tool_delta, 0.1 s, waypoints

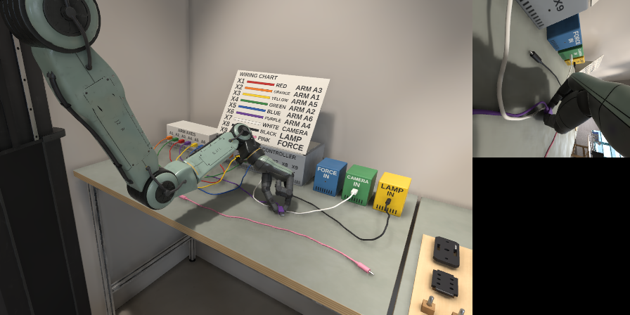R 159 474 819, 8 81 -59, 99 -1 13, 2, tips 19 42 147, 21 72 149, 8 53 78, -14 50 69. Base. Camera 493, 2 36 93, 100 -4 0

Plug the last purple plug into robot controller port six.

R497500495500500500498t502512496i502487496m500501499r500500499 B500500500
